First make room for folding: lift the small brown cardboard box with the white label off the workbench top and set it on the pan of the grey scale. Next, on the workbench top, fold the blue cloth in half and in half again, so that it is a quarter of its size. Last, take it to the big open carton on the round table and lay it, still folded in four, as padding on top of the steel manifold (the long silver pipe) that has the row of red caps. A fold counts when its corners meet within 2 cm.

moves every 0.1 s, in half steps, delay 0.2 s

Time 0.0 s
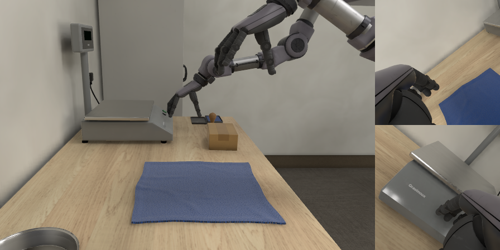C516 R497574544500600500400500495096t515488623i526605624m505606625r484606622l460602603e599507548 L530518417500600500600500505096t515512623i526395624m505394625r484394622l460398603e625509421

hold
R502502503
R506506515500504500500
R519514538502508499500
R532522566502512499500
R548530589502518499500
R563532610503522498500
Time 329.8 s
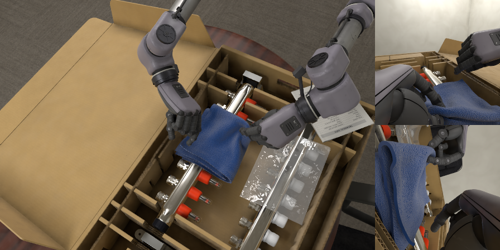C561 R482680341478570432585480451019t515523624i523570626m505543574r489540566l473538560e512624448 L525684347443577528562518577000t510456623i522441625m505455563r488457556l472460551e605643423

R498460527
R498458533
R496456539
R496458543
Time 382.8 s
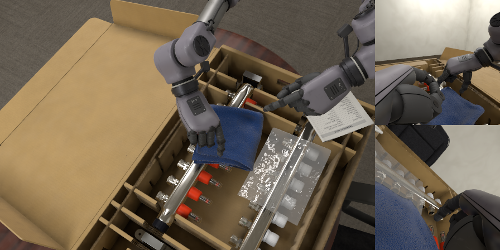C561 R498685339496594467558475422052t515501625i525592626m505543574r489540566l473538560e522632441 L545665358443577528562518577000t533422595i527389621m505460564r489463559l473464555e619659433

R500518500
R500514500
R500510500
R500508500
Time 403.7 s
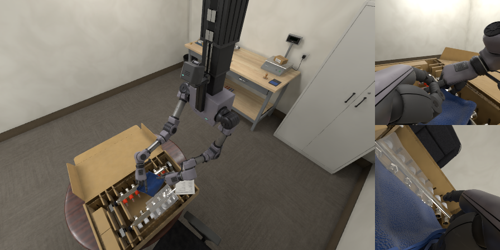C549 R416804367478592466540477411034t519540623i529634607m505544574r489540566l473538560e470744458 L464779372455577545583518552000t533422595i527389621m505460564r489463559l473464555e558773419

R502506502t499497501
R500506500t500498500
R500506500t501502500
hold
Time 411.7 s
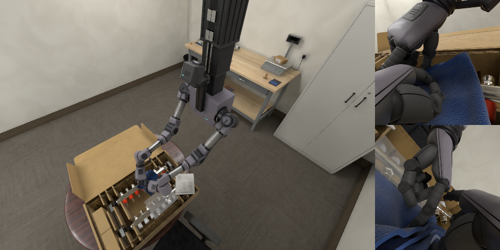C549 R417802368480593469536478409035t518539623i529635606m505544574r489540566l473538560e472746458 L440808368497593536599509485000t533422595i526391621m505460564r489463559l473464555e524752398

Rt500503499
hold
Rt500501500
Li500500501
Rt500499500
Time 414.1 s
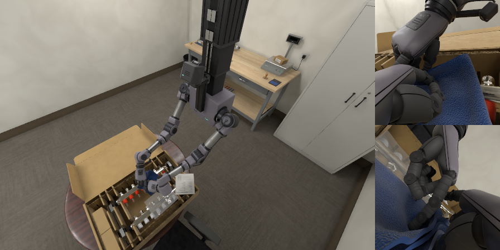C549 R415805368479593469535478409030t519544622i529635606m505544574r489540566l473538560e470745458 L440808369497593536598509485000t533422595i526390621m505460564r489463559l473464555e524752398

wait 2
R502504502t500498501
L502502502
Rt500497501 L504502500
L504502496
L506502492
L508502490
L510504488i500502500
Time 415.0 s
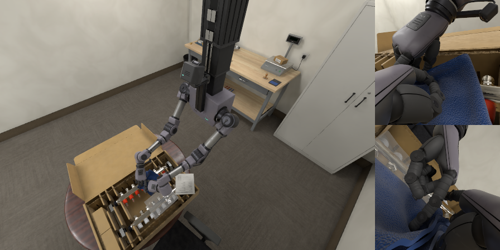C549 R416805368479593469535477409031t519543622i529635606m505544574r489540566l473538560e471745458 L441808368497593536598509485000t533422595i527389621m505460564r489463559l473464555e524752398

R500504502 L510502488
L508502486
L508502488i500502501
L508502488
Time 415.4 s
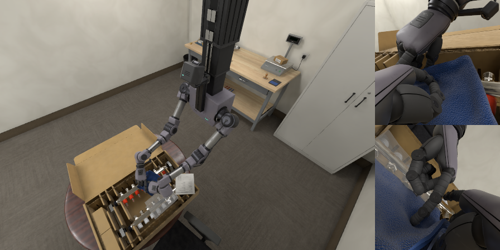C549 R416805368479593469535477409031t519543622i529635606m505544574r489540566l473538560e471745458 L442808366497593536598509485000t533422595i527390621m505460564r489463559l473464555e525752397

L508502490
L506504492
hold
hold
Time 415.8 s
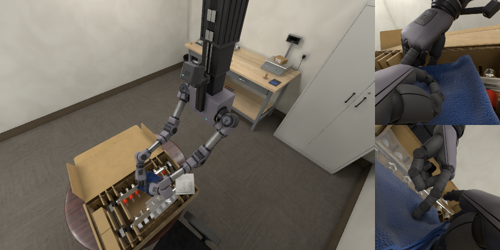C549 R416806368479593469535477409031t519543622i529635606m505544574r489540566l473538560e470745458 L443808364497593536598509485000t533422595i527389621m505460564r489463559l473464555e526752395

hold
Li500502501
hold
hold
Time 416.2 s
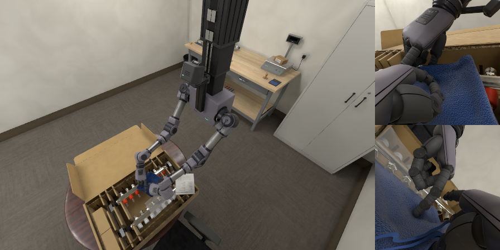C549 R416806368479593469535477409031t519543622i529635606m505544574r489540566l473538560e470745458 L444809363497593536598509485000t533422595i526390621m505460564r489463559l473464555e526751394

Li500502501
hold
hold
hold
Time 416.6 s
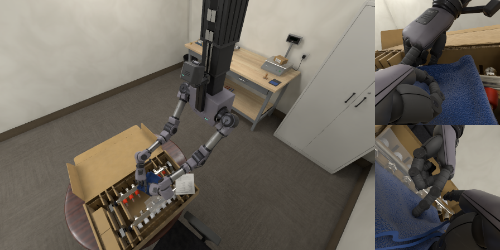C549 R416806368479593469535477409031t519543622i529635606m505544574r489540566l473538560e470745458 L444809363497593536598509485000t533422595i526390621m505460564r489463559l473464555e526751394

R500502504
R498498510
R492496518
R486496526t500497501
R480496530 Li500501500
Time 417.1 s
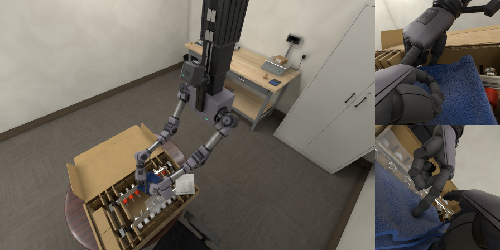C549 R415805369479593469535477409031t519543622i529635606m505544574r489540566l473538560e471746458 L444809363497593536598509485000t533422595i526390622m505460564r489463559l473464555e526751394

R478494532t500498501
R476492534
R476484536t500498500
R474468542t500498501
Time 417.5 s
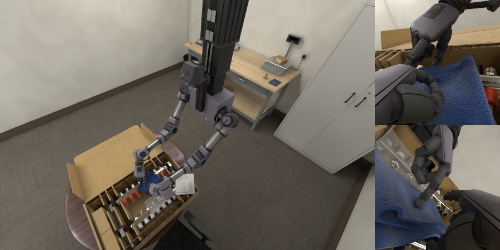C549 R412804374479593469535478409034t519540623i529635606m505544574r489540566l473538560e470749462 L444809363497593536598509485000t533422595i526391622m505460564r489463559l473464555e526752394

R475454548t500499500
R475444552t500503499 L496502506500502500500
R473438554t500503499 L494502508500506500500i500499500
R473438552t500503499 L490500510500508500500
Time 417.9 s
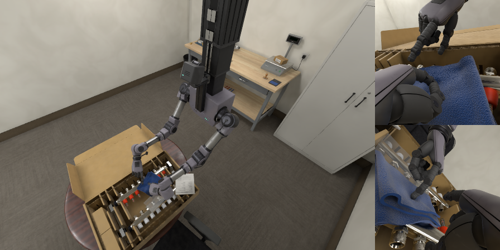C549 R407798383479593469536477409036t519538624i529635606m505544574r489540566l473538560e469753467 L444809363497593536598509485000t533422595i526391621m505460564r489463559l473464555e526751394

R473444552t501503499 L488498512500510498500
R479462544t501504499 L486496514500510498500
R484476532 L488496514500510498500
R492488516 L490496512500510500500i500499499
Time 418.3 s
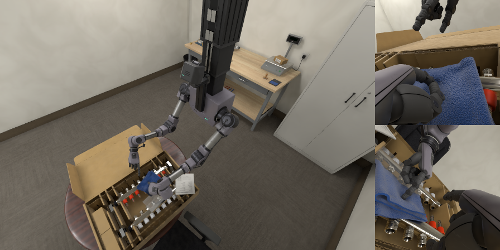C549 R402786394479593469536478409032t519542622i529635606m505544574r489540566l473538560e467756474 L443808364498593536598509480000t533422595i526391622m505460564r489463559l473464555e524749394

Rt500499500 L490496510500510500500
L490496510500510500500
Rt499498501 L490496512500508500500
L492498512500506500500
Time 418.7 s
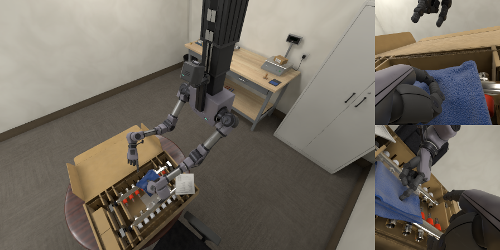C549 R400783398479593469536477409029t520545622i529635606m505544574r489540566l473538560e465756477 L440808367501593536596509474000t533422595i526390621m505460564r489463559l473464555e520746393

R500500502t500498501 L494500508500506498500
Rt500497501
Rt500496501 L498500500
Rt499496501
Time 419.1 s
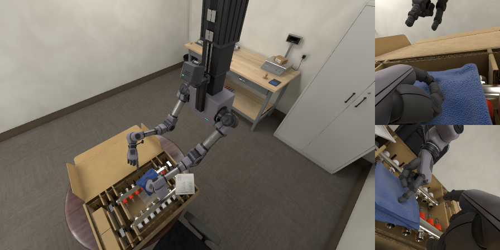C549 R400783398479593469536478409032t519542623i529635606m505544574r489540566l473538560e465756477 L439807369503593536595509469000t533422595i526390621m505460564r489463559l473464555e517742392

Rt499497501
Li500500501
Rt500501500
R500500500
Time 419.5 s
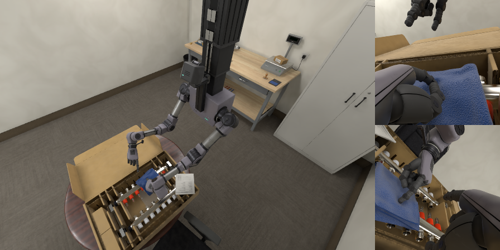C549 R400783398479593469536478409036t518538624i529635606m505544574r489540566l473538560e465756477 L439807369504593536594509468000t533422595i527390621m505460564r489463559l473464555e517742392

Rt500502500 L500502500
Rt501503499
hold
L500502502
Rt500502500 Li500501500
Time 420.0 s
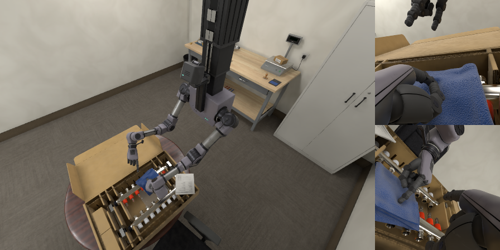C549 R400783398479593469536478409034t519540624i529635606m505544574r489540566l473538560e465756477 L439807369503593536594509468000t533422595i526389622m505460564r489463559l473464555e517741391

Rt500501500 L500496500
L500484498
Rt500498500 L502472498
L504462496
Rt499497501 L508462496496504506500
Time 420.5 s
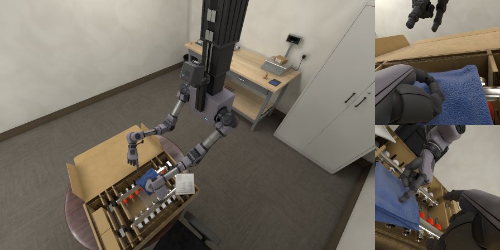C549 R400783398479593469536478409032t519542623i529635606m505544574r489540566l473538560e465756477 L439805369504593536594509468000t533422595i526390622m505460564r489463559l473464555e517742392

L512470494492512516500
Rt499498500 L514480494490516522500
Rt500497501 L514486494490516522500
L512488496492514518500
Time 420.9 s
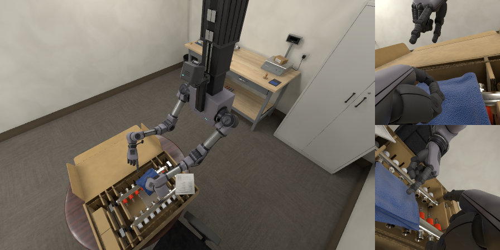C549 R400783398479593469536478409035t518539624i529635606m505544574r489540566l473538560e465756477 L440798368499595532592514463000t533422595i526390622m505460564r489463559l473464555e520747394

Rt500498500 L510488496492512518500
Rt500499500 L510488496492512516500
Rt500502500 L510490496492512516500
Rt501505499 L510490496492512518500
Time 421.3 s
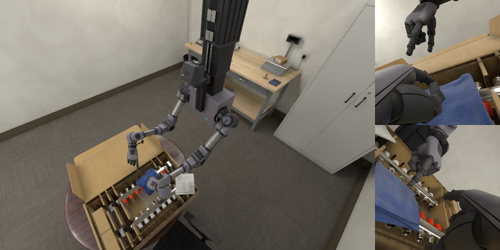C549 R400782398479593469536478409037t518537625i529635606m505544574r489540566l473538560e465756477 L442796366488596527585524454000t533422595i526390622m505460564r489463559l473464555e525751394

L512490496492512518500
L514486494492514518500
Rt500502499 L514486494490516522500
Rt500502499 L514484492488516524500
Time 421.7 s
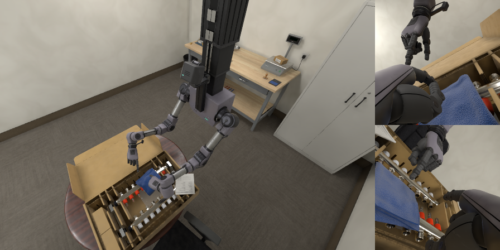C549 R400783398479593469536478409033t519541624i529635606m505544574r489540566l473538560e465756477 L444793366479595523578530445000t533422595i526390622m505460564r489463559l473464555e529754394

L512488494490514520500
L508492496494510512500
hold
Rt500499500
